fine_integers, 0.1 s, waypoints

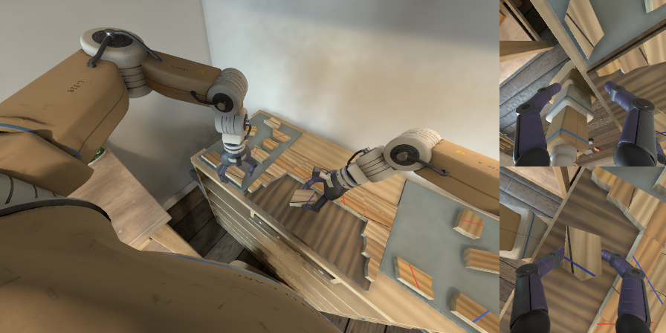R 415 -17 98, -10 46 -88, 98 20 0, 51, tips 0 -34 146, 0 34 146. L 374 218 126, 1 0 -100, 71 -71 1, 69, tips 0 43 146, 0 -43 147. Base. Camera 87 34 604, 57 27 -78, 43 -90 0
41540,-1717,9789,-17231,-21182,-4288,5088,0,-3397,14558,0,3351,14625,37374,21843,12637,28982,11982,65,6880,0,4280,14596,0,-4260,14682,0,0,0

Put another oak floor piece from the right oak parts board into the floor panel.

42778,700,9487,-18242,-19658,-5292,3648,0,-1533,14080,0,575,13842,37381,21828,12638,28994,11986,74,6909,0,4308,14513,0,-4292,14682,20,-7,-1
